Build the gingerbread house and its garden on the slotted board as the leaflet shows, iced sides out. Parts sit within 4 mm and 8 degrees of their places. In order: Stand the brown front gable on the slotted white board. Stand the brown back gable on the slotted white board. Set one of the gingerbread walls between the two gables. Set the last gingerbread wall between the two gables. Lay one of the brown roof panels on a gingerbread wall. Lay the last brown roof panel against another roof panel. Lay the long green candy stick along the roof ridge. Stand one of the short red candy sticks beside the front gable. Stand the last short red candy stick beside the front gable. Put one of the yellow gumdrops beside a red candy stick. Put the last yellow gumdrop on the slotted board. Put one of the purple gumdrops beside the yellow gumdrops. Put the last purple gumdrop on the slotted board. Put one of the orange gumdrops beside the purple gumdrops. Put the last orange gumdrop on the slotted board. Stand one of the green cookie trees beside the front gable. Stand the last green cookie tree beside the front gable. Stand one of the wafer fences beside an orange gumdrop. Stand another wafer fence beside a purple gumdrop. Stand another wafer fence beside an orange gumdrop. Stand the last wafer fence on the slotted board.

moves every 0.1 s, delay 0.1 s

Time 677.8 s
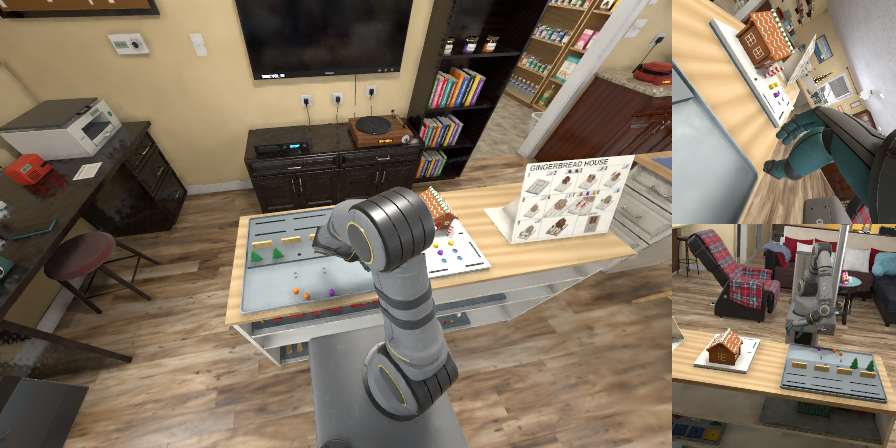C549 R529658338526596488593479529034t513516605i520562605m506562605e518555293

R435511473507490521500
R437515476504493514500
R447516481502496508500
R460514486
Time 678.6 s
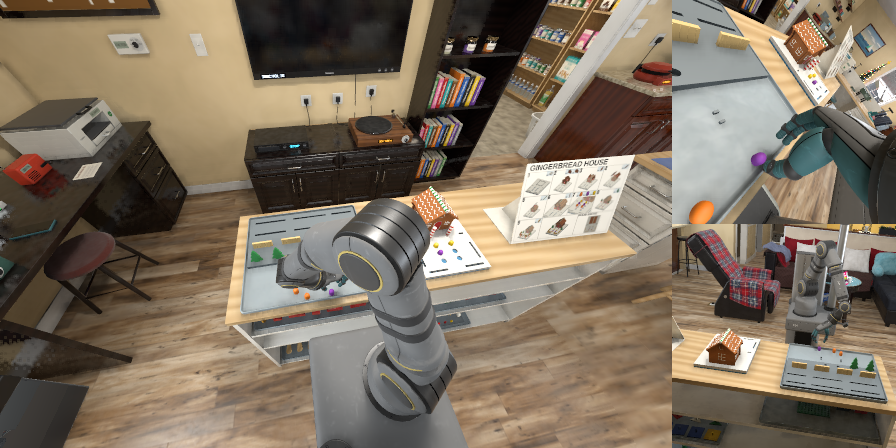C549 R498664326500600500591500542034t513516605i520562605m506562605e514554287

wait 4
R501499501
R502499501
hold
hold
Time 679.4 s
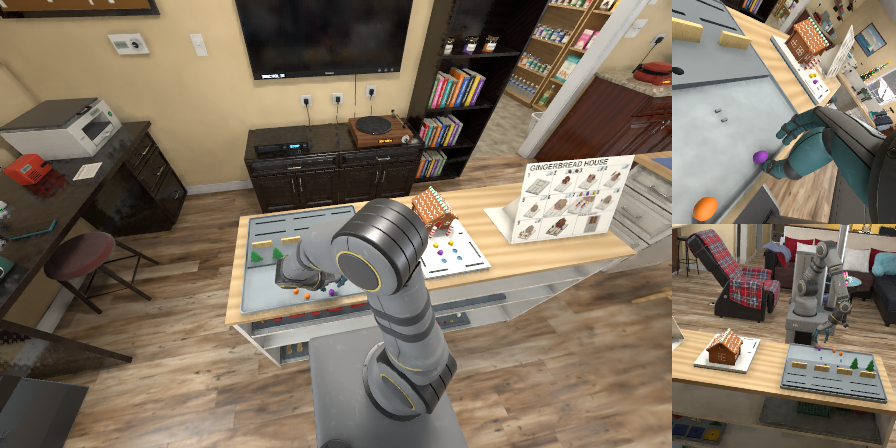C549 R497664326500600500591500542034t513516605i520562605m506562605e513554287

R501500501
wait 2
R501507501t500502500m500499500
R501514500t500507499i500498500m500497499
R501520500t500502500i500499500m500498500
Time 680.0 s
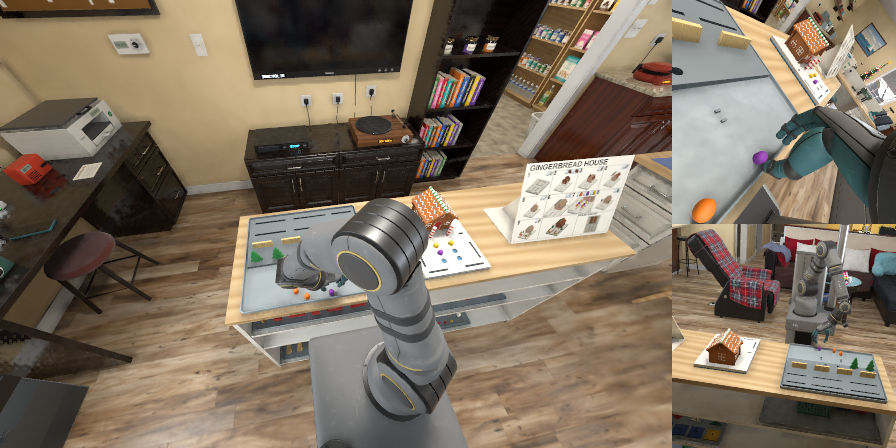C549 R498665327500600500591500542033t513517605i520562605m506562605e513555287

R500522500t500503499
R500521500t500506499i500497500m500497500
R500518500t500504500i500496500m500496500
R501512500i500496500m500495500
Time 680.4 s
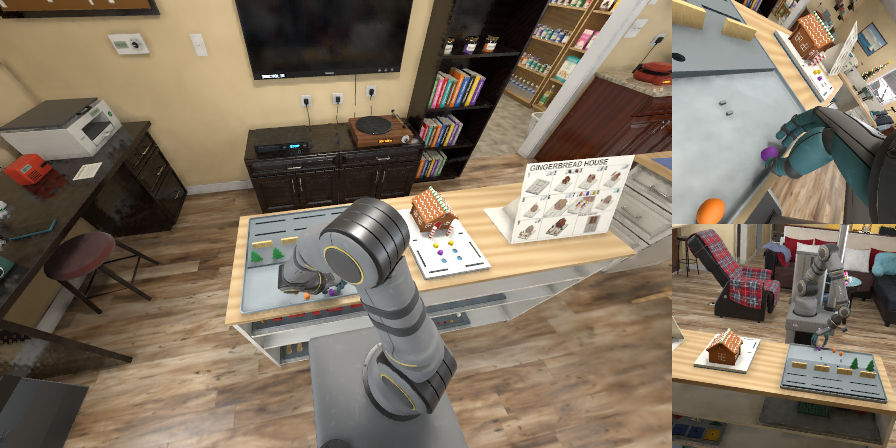C549 R498671326500600500591500542026t513522604i520561605m506560605e509558291

Rt500502500i500496500m500496500
Rt500502500i500496500m500495500
Rt500503500i500496500m500495500
Ri500496500m500495500
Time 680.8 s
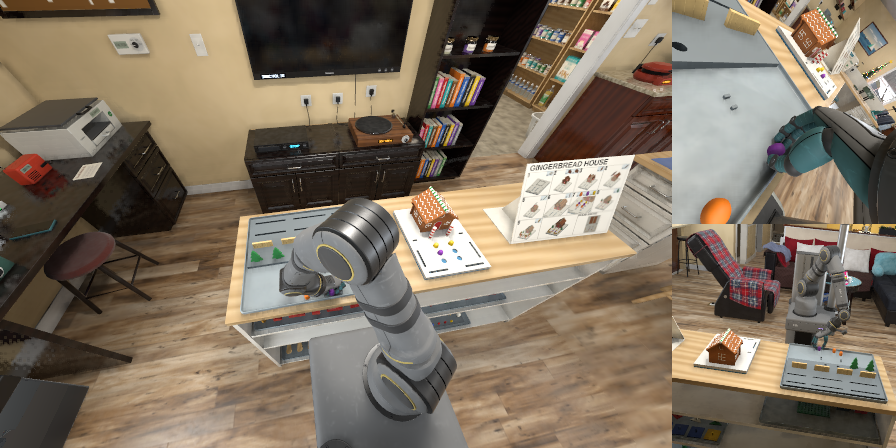C549 R498674326500600500591500542017t513525604i520555605m506554605e507559292

Rt500503500i500496500m500495500
R500497501t500498500i500496500m500501500
R500495501i500495500m500501500
R500490501t500505499i500499500m500497499
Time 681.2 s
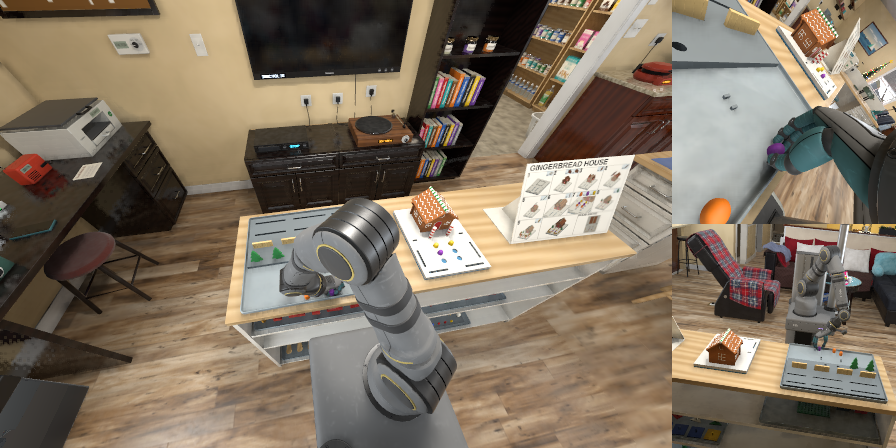C549 R498674326500600500591500542013t513525605i520551605m506551606e507559292

R501487500t501512497i499499499m499494498
R501485500t501509498m500496499
R501486500i499498499m500496499
R500490500t500508498i500496499m500495498
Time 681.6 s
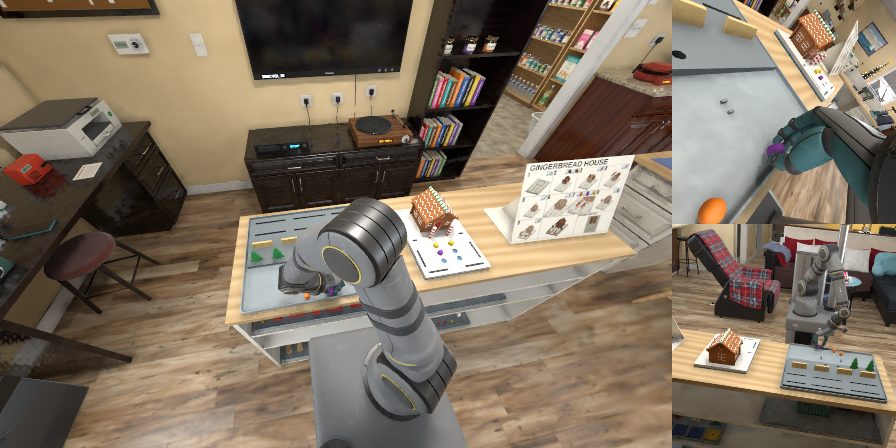C549 R498671326500600500591500542011t513527604i520551605m505550605e510557290

hold
hold
hold
R501499501
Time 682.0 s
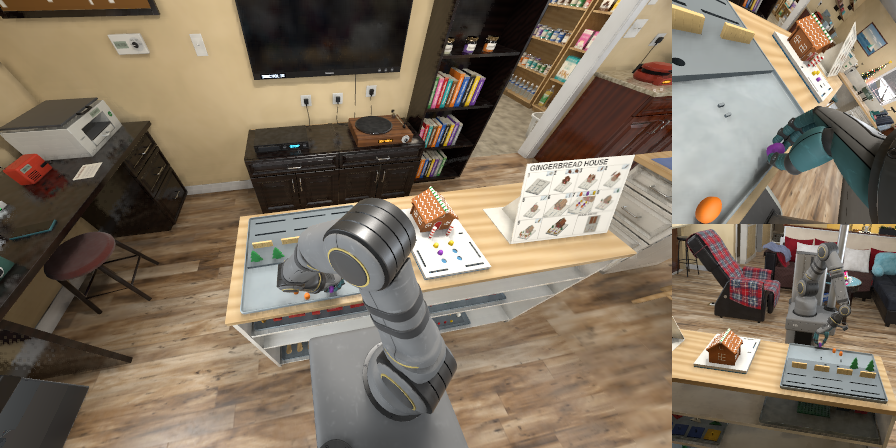C549 R497668326500600500591500542011t513527604i520551605m506550605e511556289

hold
R502499501
R510496504
R521491508501500499500
R537485513501502497500
R550480518503504494500
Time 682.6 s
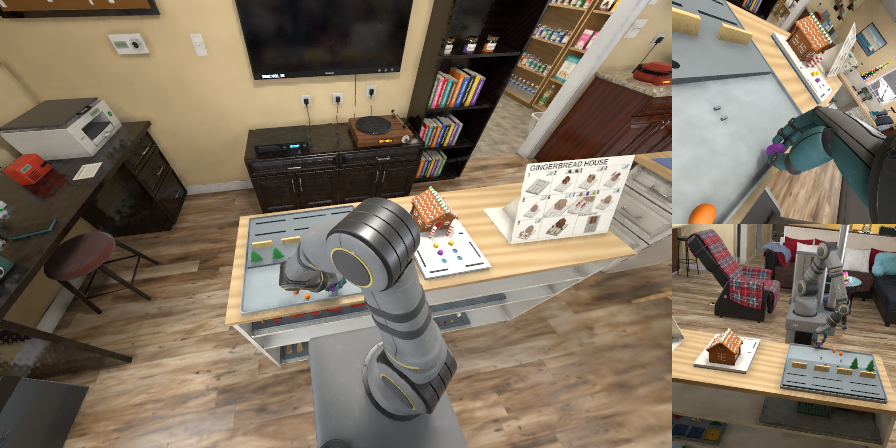C549 R500667327500600500591500542011t513527604i520551605m506550605e513555288

R559477521504506489500
R564476522506508483500
R566479522507509479500t500510497i499496498m499494497
R567484523508510476500t500511496i499495498
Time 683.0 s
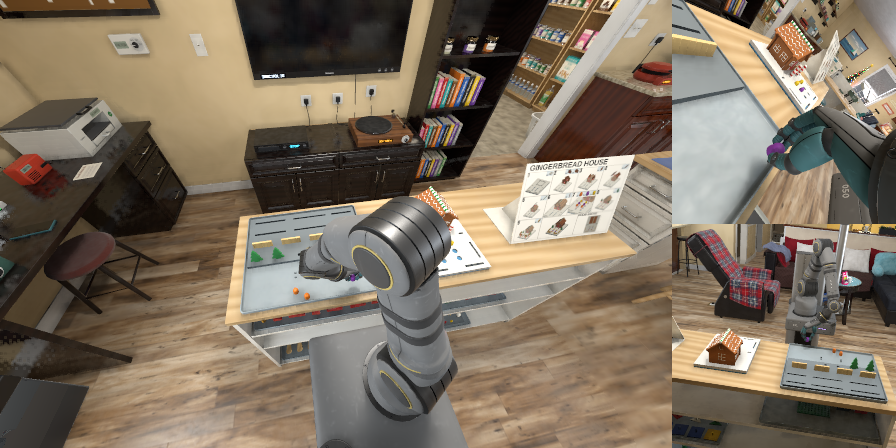C549 R517661333510599504593490536011t513527604i520551605m506550605e519552286

R568489524507512476500t501513496i499494498m500493497
R570493526506513477500
R574495528504514482500e501515533
R578497529502514487500t500512496
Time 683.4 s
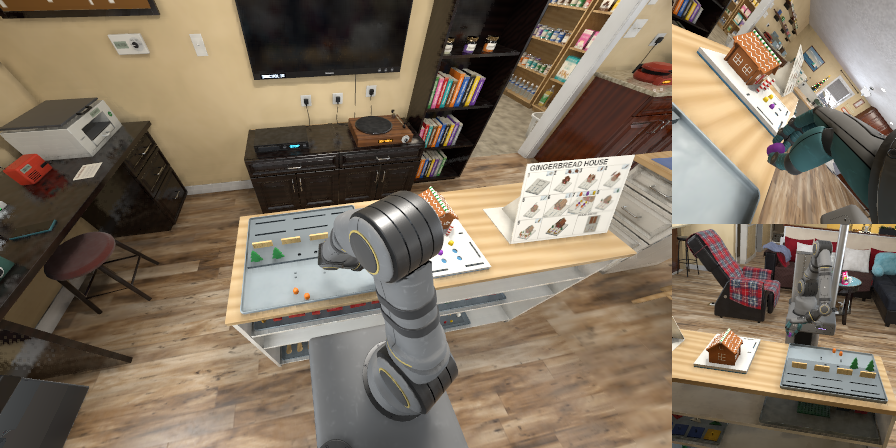C549 R539656341535593508591465523010t513527604i520550605m506549605e518555292

R581497529500514496500
R583499529499514503500
R583500529499514510500
R583502528500513513500
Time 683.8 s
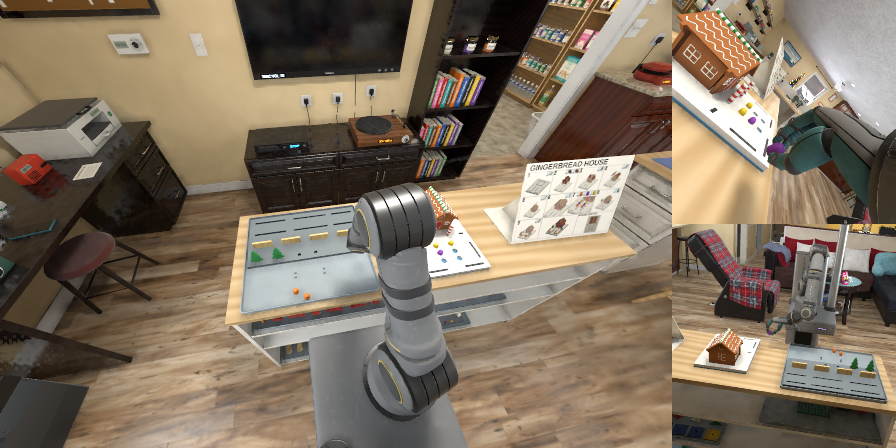C549 R567655351542591501591458507010t513527604i520550605m506549605e524559302

R583506528500512514500
R582511528501510512500
R577517527501507509500
R569520524501504505500
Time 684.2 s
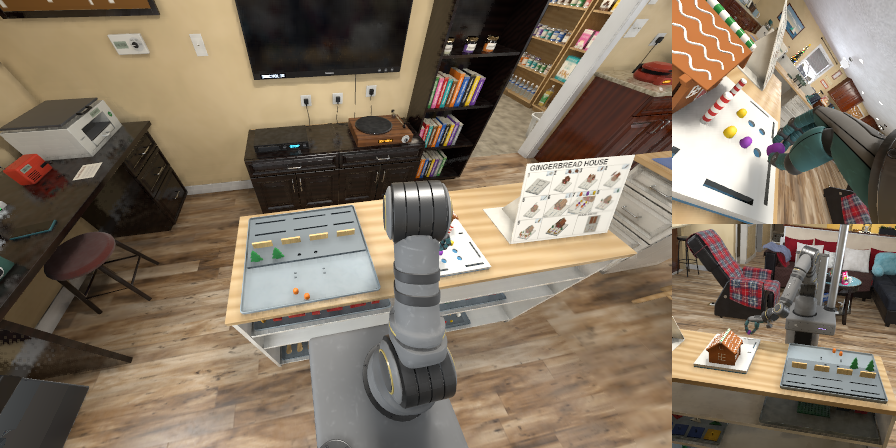C549 R589657358530595496595470496010t513527604i520550605m506549605e532563308

R555519518501502502500
R541515513
R524510508
R512505505
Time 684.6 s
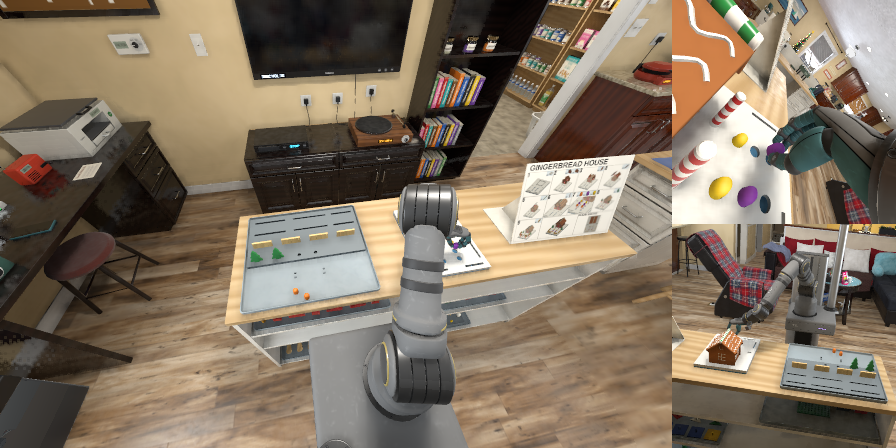C549 R607663364525597495596474492010t513527604i520550605m506549605e540571317

Rt501510497i499496499m499494498
Rt501508498m499495498
hold
hold
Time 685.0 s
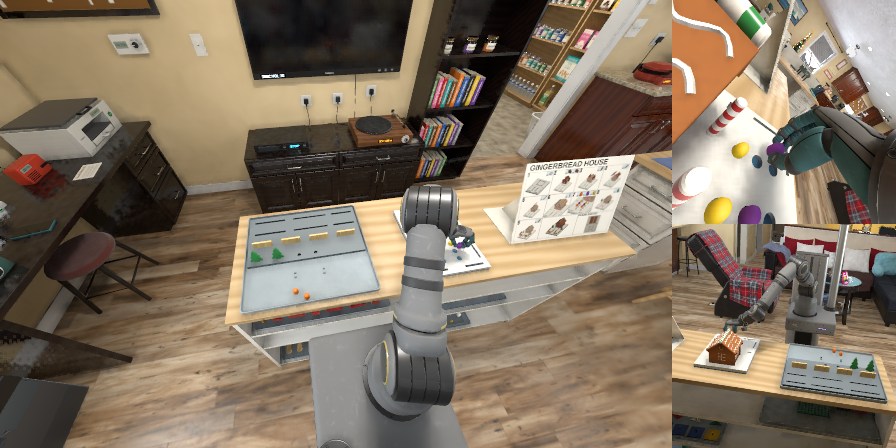C549 R610664365525597495596474492011t513527604i520551605m505550605e542573318

hold
hold
hold
R499500500
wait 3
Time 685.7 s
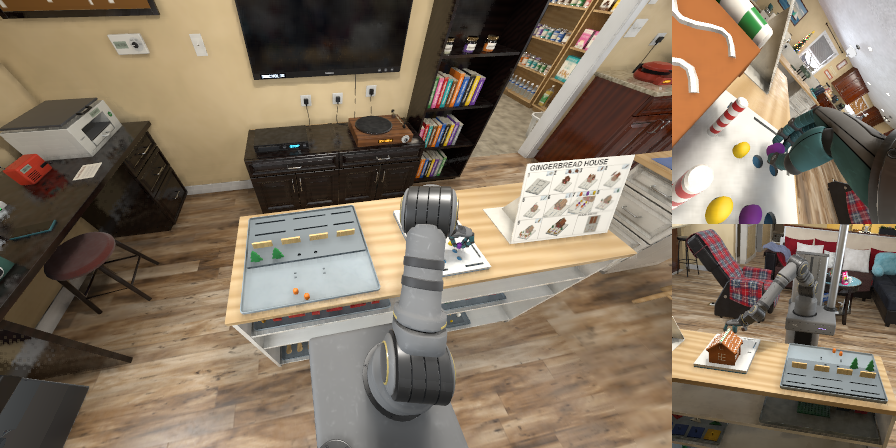C549 R610664366525597496596474492011t513527604i520551605m505549605e541573318

R500505500500500501500
R500510500
R500513500501501502500
R500514500
R501512500
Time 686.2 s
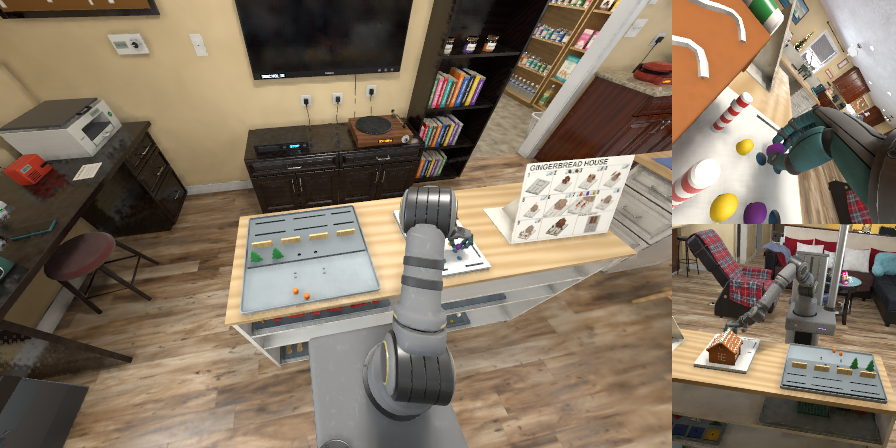C549 R610667366524597496597475492011t513527604i520551605m505549605e542574319

R500511500e504506504
R499508501
R498505501
R497503501
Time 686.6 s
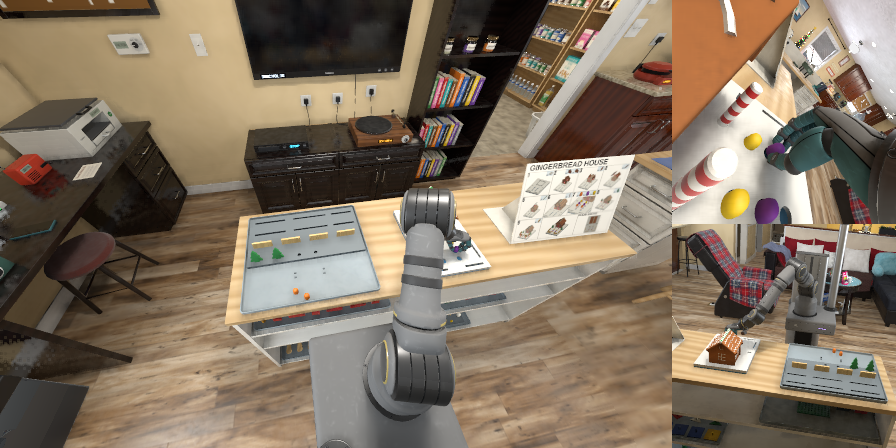C549 R610671366524597496597476491011t513527604i520551605m505549605e543576320

R497502500500500501500
R499502500500500508500
R503502500501500515500
R505502500502500519500t500510497i498494498
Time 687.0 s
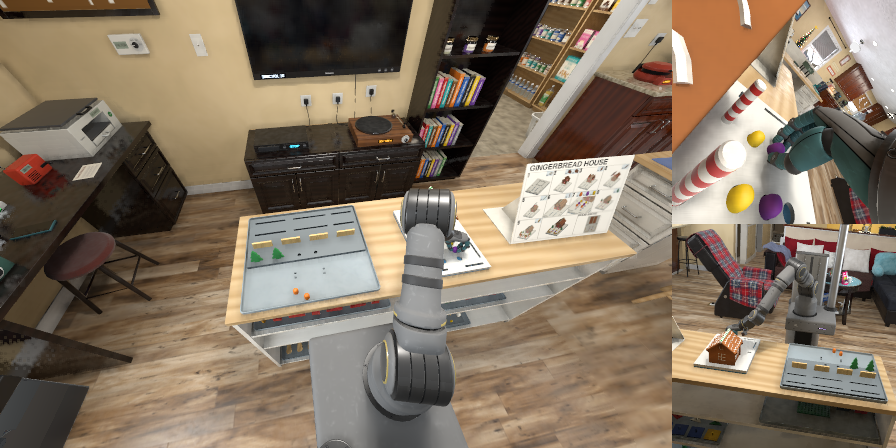C549 R609671366522598496597478491010t514528604i520551605m505550605e543576320

R506502500502499518500t500511496i498493497m500493497
hold
Rt500512496
R501501500500500503500i499494498
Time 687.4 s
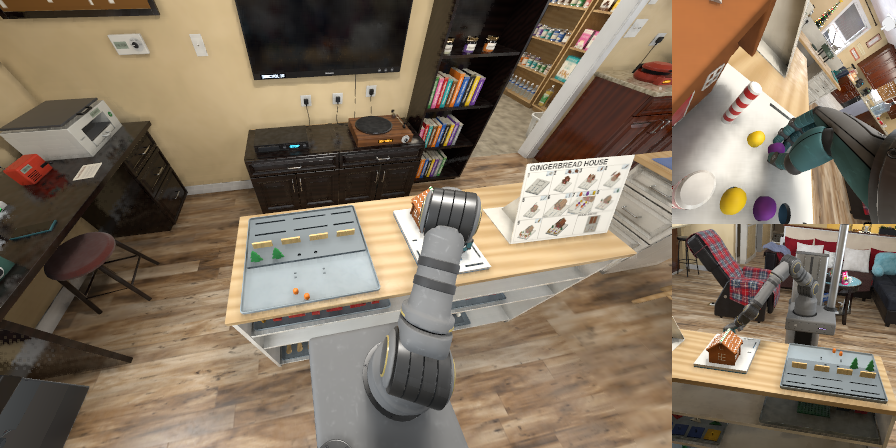C549 R610672366504600498600496491010t514527604i519551605m506549605e551574317

hold
Rt499508498i500496499m500496498
Rt499509498
Rt499511497i499495499m499495498
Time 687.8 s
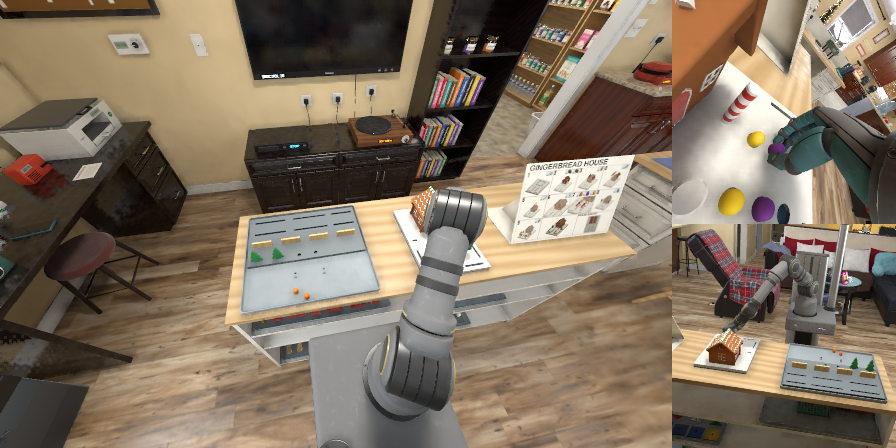C549 R610672366501600498600499491010t514527604i520551605m506549605e552574316

Rt500513496i499494498m499494497
hold
Rt500512496
R501501500499500501500t500509497i499496498m500495498
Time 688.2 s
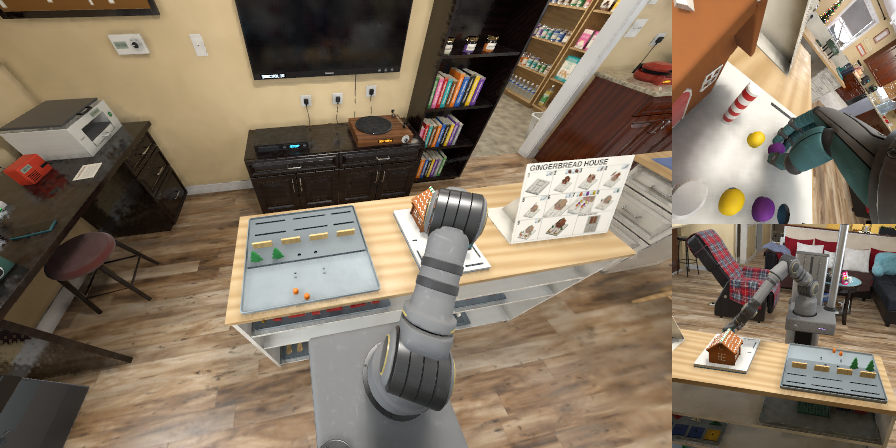C549 R610672366501600498600499491010t513527604i520551605m505549605e552574316

R501500500t500503499i499499499m500498499
R501499500t500499500i500501500m500501500
R501498500500500500500t500499500i500501500m500502500
R500496500t500498500i500502500m500502500
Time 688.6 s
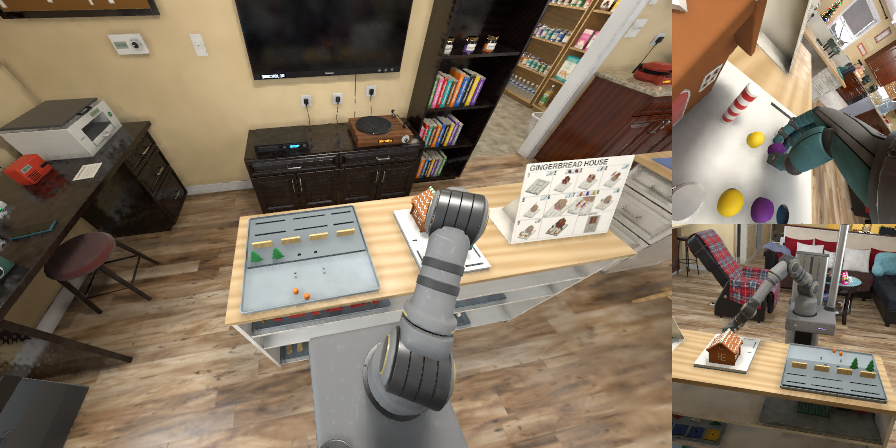C549 R611672366500600497600500491012t514526604i520552605m505550605e553574316

R500489500t500498500i500502500m500502500
R499482500t500495500i500506500m500507500
R499477500m500507500
R500476500
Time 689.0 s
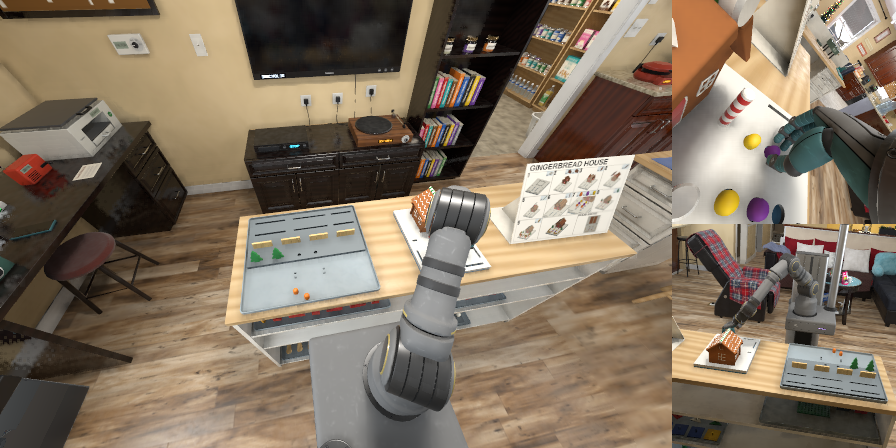C549 R611669366500600497600500491018t513523604i520555605m505554605e552572315

R500482500t499498500
Rm500501500
Ri500501500
hold
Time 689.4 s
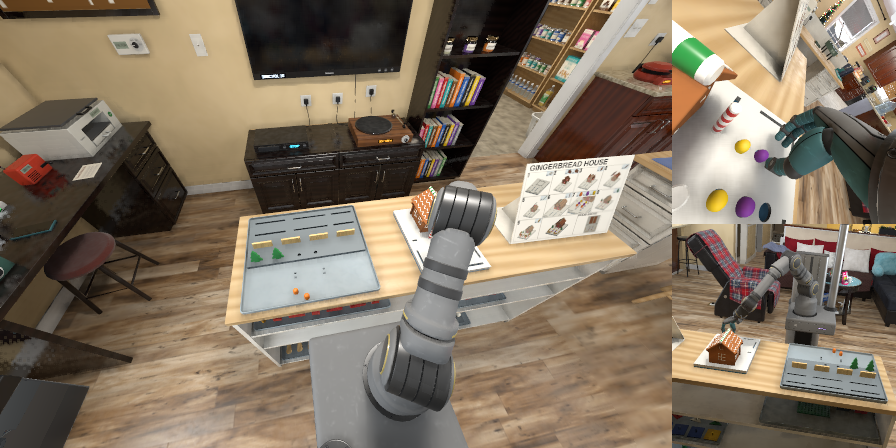C549 R610663366500600497600500491026t513520604i520558605m505559605e552569312

hold
R490496498t500497500i500503500m500503500
R478492495
R459489491499499500500t500497500
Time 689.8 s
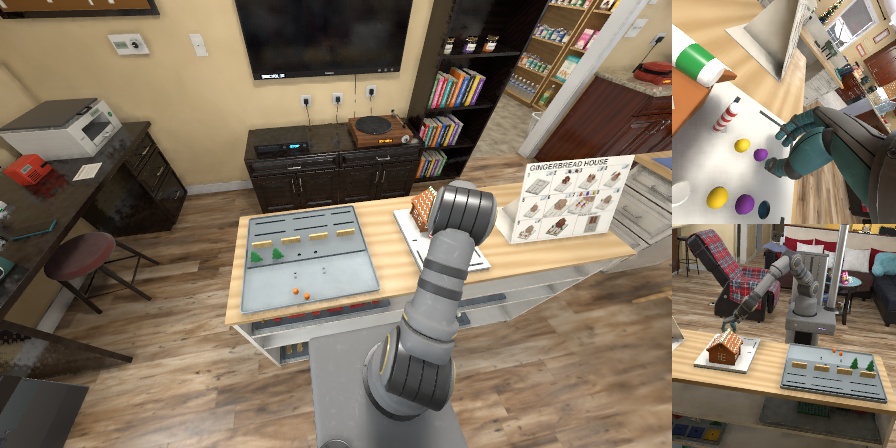C549 R609663365500600497600500491030t512518604i520561605m505560605e551569312

R444487487497499500500
R431489485493497501500
R423491483489495501500e475483484
R419493482485492501500e477488487
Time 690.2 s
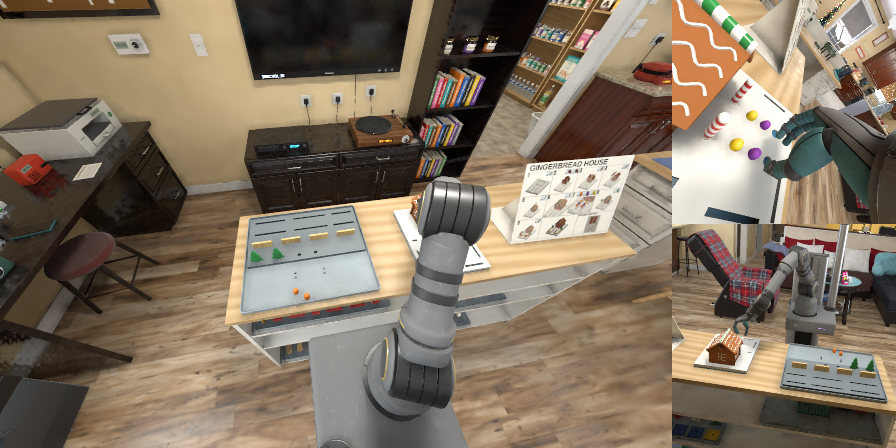C549 R592659361500600494600499493033t512516604i520562605m505562605e544563308

R418495483482489500500e478492491
R419497483482485500500
R420498484483482499500
R422500484485478499500
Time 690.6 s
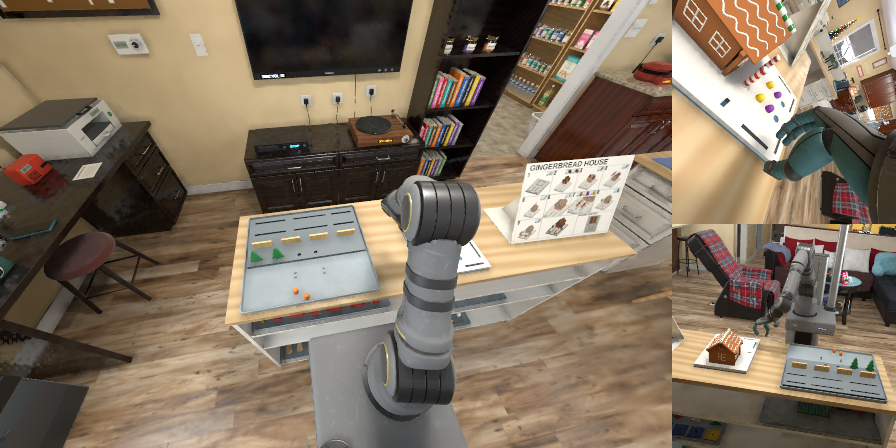C549 R566657355502597477600499506033t512516604i520562605m505562605e537559304

R423500484488475498500
R424501484493472499500
R426500483497470500500
R428500482502468502500
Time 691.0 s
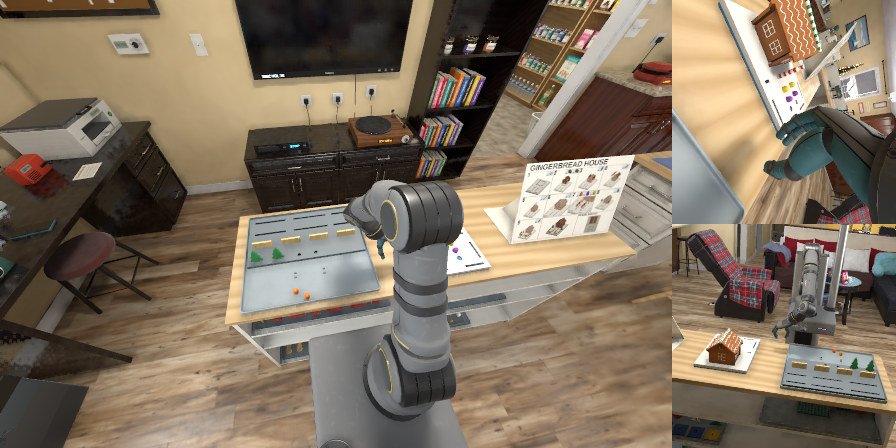C549 R542657350512594468594499533033t512516604i520562605m505562605e529558301

R431500482505467504500
R434500482508466506500
R436500483509466508500
R438500483509465510500
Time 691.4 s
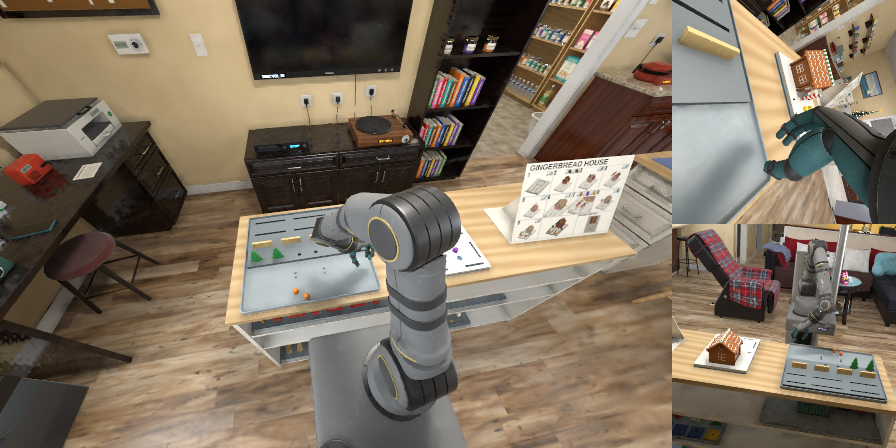C549 R520657345519596479577499564033t512516604i520562605m505562605e524554294

R439500483509465512500
R439501483508466513500
R439502482506466514500
R439505480504466513500
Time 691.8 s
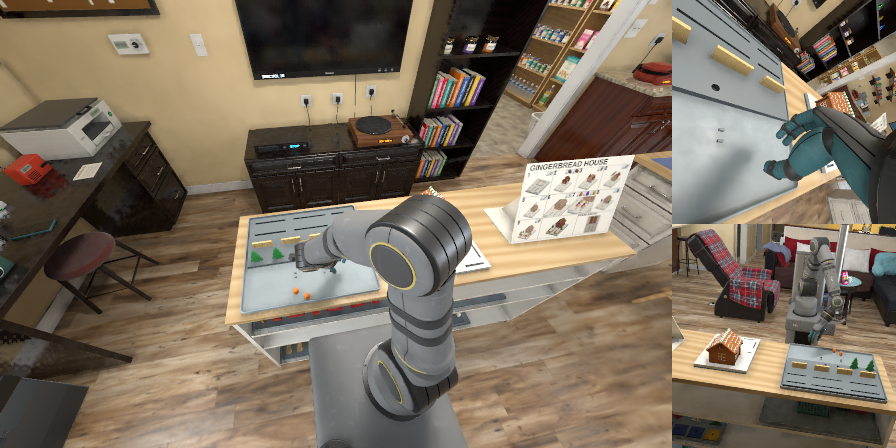C549 R500658340512599495547499588033t512516604i520562605m505562605e523551285

R439507478503468511500
R440511475501474508500
R444515474500481505500
R453516477500489503500
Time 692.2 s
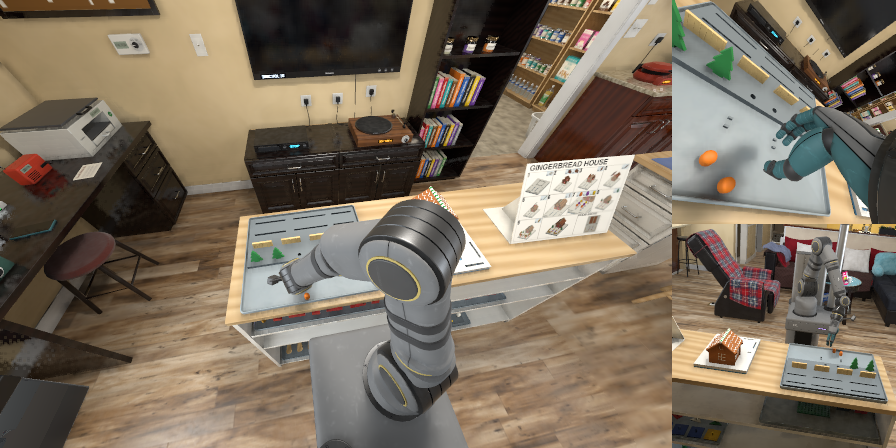C549 R480660333502600500516500599033t512516604i520562605m505562605e521551283

R465514481
R479509488
hold
hold
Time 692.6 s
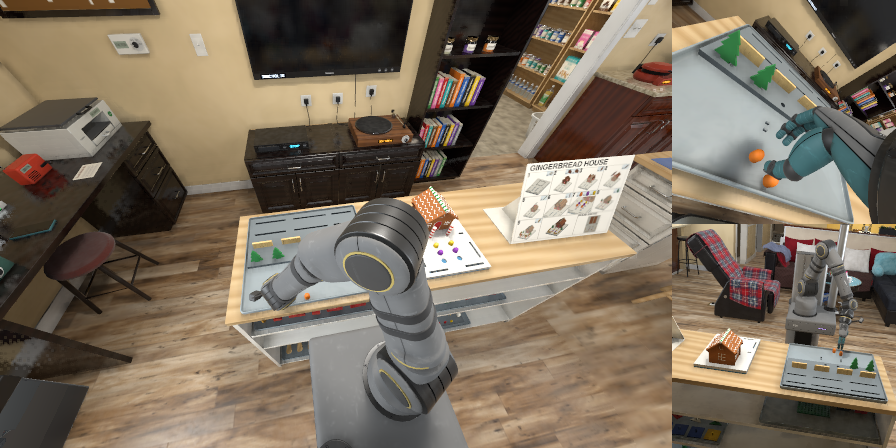C549 R469664327500600500509500600033t512516604i520562605m505562605e514554287

R499500500
hold
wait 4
R502499501
hold
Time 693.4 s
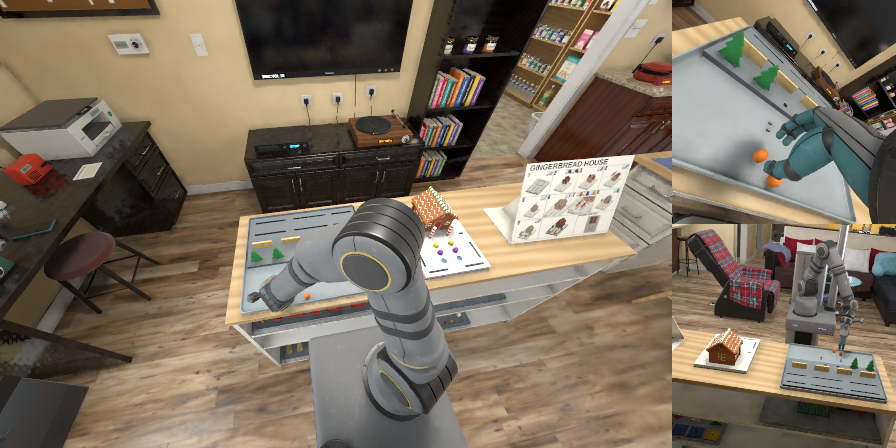C549 R469665327500600500509500600033t512516604i520562605m505562605e514555287

hold
hold
R501500501
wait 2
R500506501e497504508
R499513502
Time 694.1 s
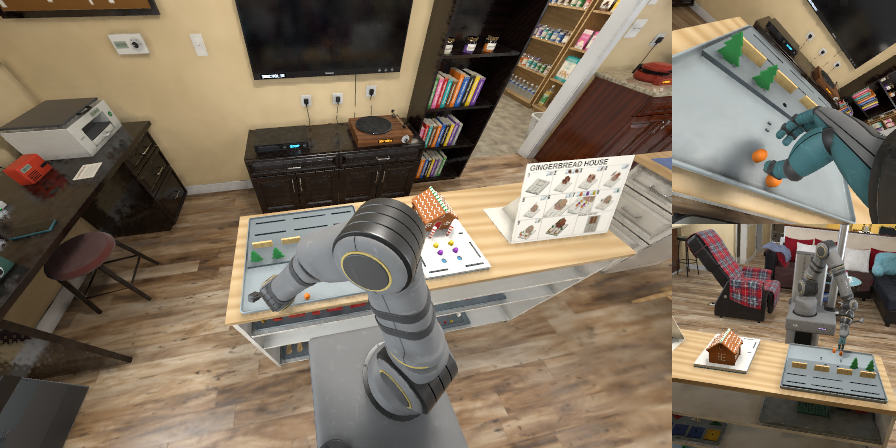C549 R469665327500600500509500600033t512516604i520562605m505562605e514554287

R499519502
R499522502t500503500i500499500m500497500
R500520501t500506500i500496500m500495500
R501517500m500495500
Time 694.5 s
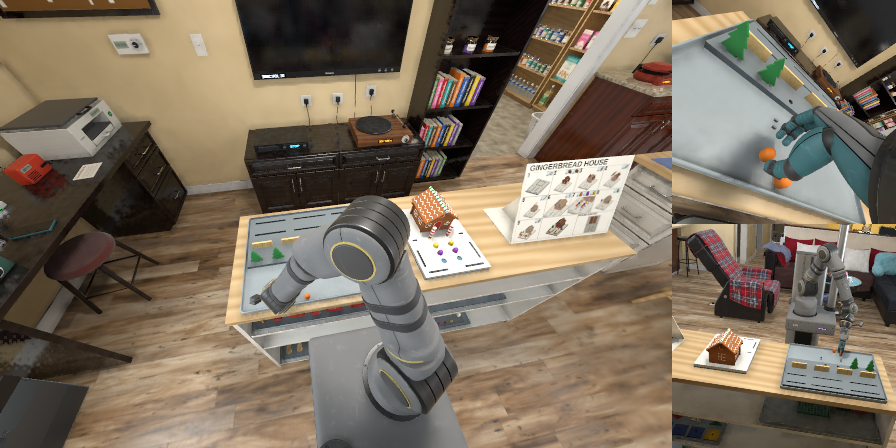C549 R468671328500600500509500600031t512518604i520561605m505560605e511557291

R501511500t500505500i500496500m500495500
R501506500t500504500i500497500m500495500
Rt500504500i500497500m500495500
Rt500504500i500497500m500495500
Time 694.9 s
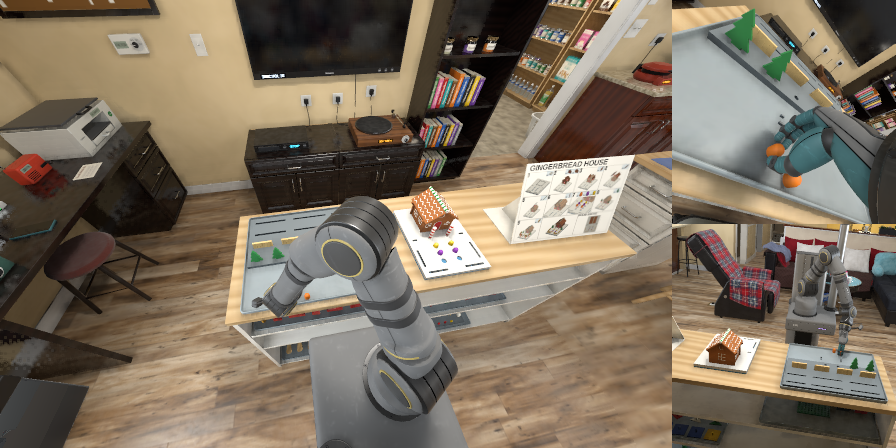C549 R468674328500600500509500600019t513524604i520557605m505554605e508560294

Rt500504500i500497501m500495500
Rt500502500i500497501m500497500
R501497501t500499500i500495500m500500499
R501494501i500494500
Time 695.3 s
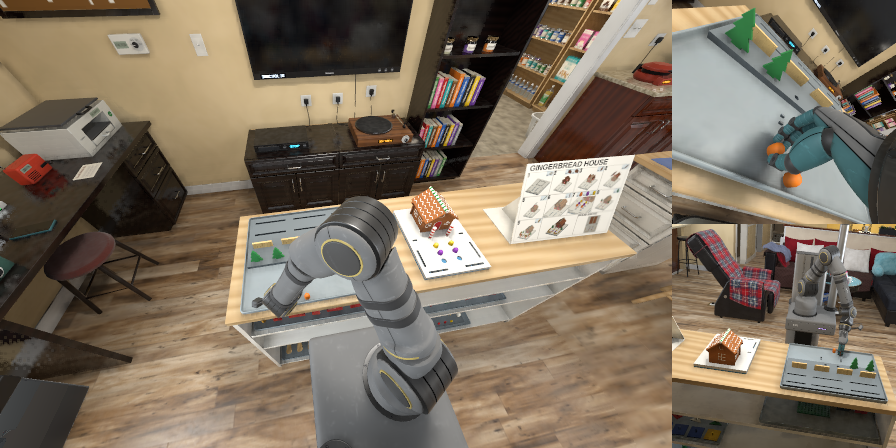C549 R468674328500600500509500600014t513526605i520553606m505551606e508560294

R501490500i500494500
R501487500t501506498i499498499m500498499
R501486500t501512497i499498498m500496499
R500486500t501513497i499497498m500495499
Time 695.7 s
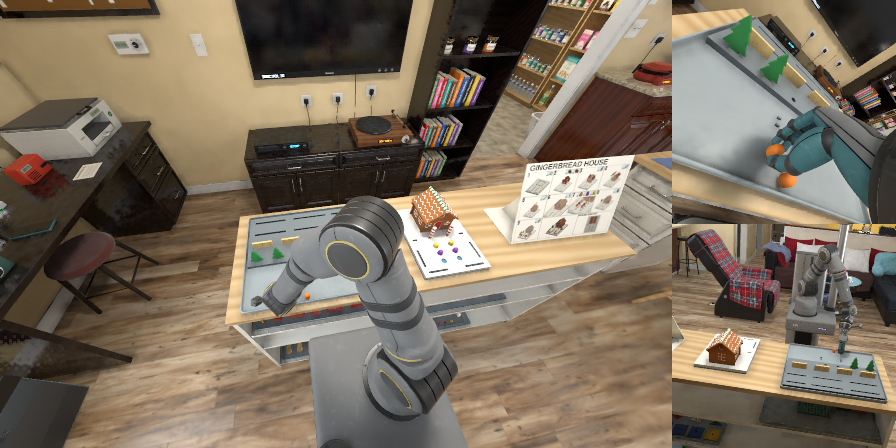C549 R468671328500600500509500600012t513525604i520550606m505550604e509558292

R500490500t501510497
Rt501509498i499494498
R501497501
Rm500495498
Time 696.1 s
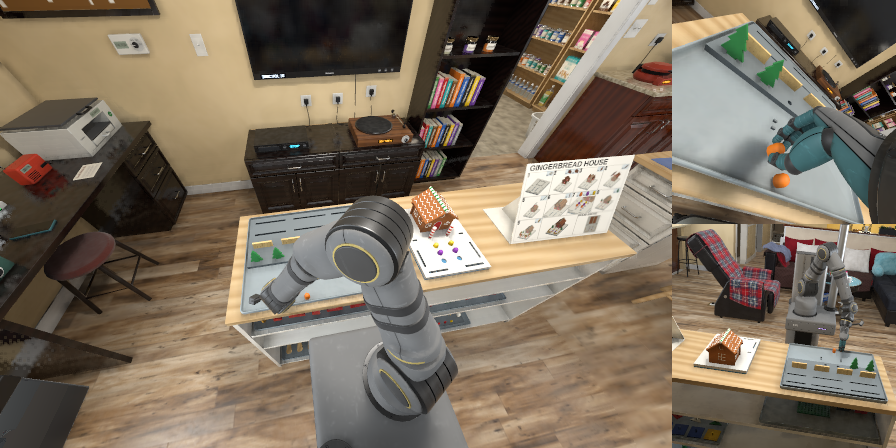C549 R468668327500600500509500600011t513527604i520551605m505550605e511557290

hold
hold
R509495506
R518490513
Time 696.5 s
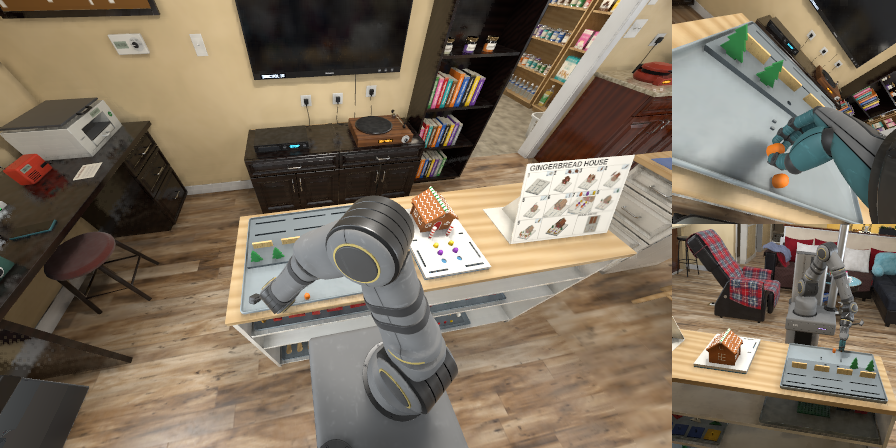C549 R469668328500600500509500600011t513527605i520550605m506550605e512556290

R533483524498499500500
R546478532495498500500
R557476536490496500500
R565477535486494500500t502512496m499494497
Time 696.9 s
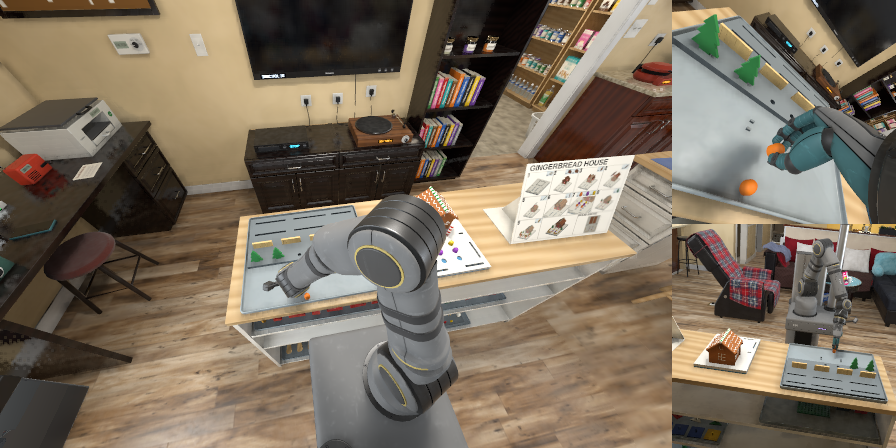C549 R479663335500600497508503600011t513527605i520550605m506550605e518553287

R566482530485491501500t502513496i498494498m499493497
R565487526485488501500
R565492521487485500500
R567495517490481499500e525499502
